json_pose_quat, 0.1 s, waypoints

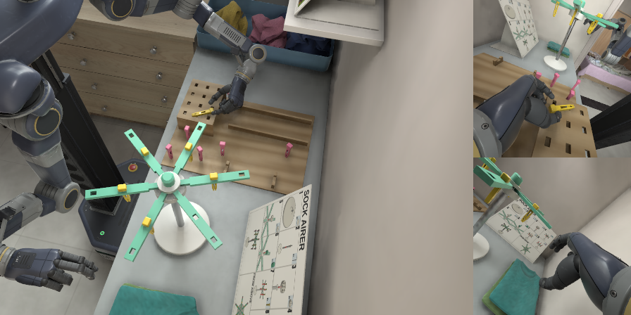R 255 -476 1052, 59 -2 -81, 79 21 57, 70, tips 15 4 125, 24 89 126, 6 89 125, -10 40 66, -21 39 60. L 371 192 892, -74 -41 -54, -49 87 0, 19, tips 15 -23 124, 15 -71 126, 6 -44 74, -10 -40 66, -21 -39 59. Base. Camera 623 -575 1893, -10 50 -86, 97 25 3
{"right": {"position": [0.255, -0.476, 1.052], "rotation": [0.246, 0.601, 0.738, 0.185], "gripper": 0.070, "thumb": [0.015, 0.004, 0.125], "index": [0.024, 0.089, 0.126], "middle": [0.006, 0.089, 0.125], "ring": [-0.010, 0.040, 0.066], "little": [-0.021, 0.039, 0.060]}, "left": {"position": [0.371, 0.192, 0.892], "rotation": [0.464, 0.219, -0.850, 0.121], "gripper": 0.019, "thumb": [0.015, -0.023, 0.124], "index": [0.015, -0.071, 0.126], "middle": [0.006, -0.044, 0.074], "ring": [-0.010, -0.040, 0.066], "little": [-0.021, -0.039, 0.059]}, "base": [0.000, 0.000, 0.000]}

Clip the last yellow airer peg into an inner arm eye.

{"right": {"rotation": [0.246, 0.599, 0.739, 0.185], "gripper": 0.071, "thumb": [0.015, 0.003, 0.124], "ring": [-0.010, 0.041, 0.065], "little": [-0.022, 0.040, 0.059]}, "left": {"position": [0.371, 0.192, 0.887], "rotation": [0.458, 0.220, -0.853, 0.119], "thumb": [0.016, -0.023, 0.124], "index": [0.015, -0.070, 0.126], "middle": [0.006, -0.044, 0.073]}, "base": [0.001, 0.000, 0.000]}
